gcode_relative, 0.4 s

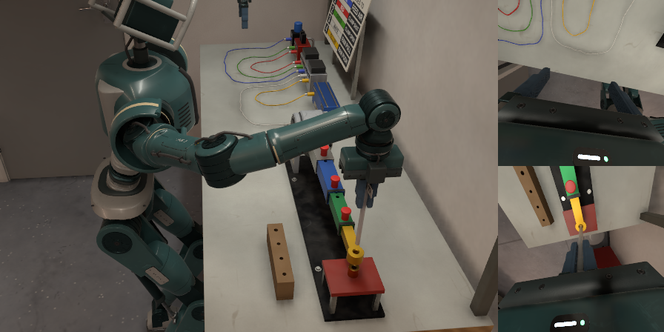R 501 -484 297, 1 -1 -100, 100 0 1, 9. L 334 472 345, 0 0 -100, 0 -100 0, 110. Base. Camera 194 -1242 943, 8 81 -58, 100 -9 0

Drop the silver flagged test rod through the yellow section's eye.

T1 G91 G1 X-1.0 Y-0.9 Z-23.6 A0.0 B0.0 C0.0 S0.3
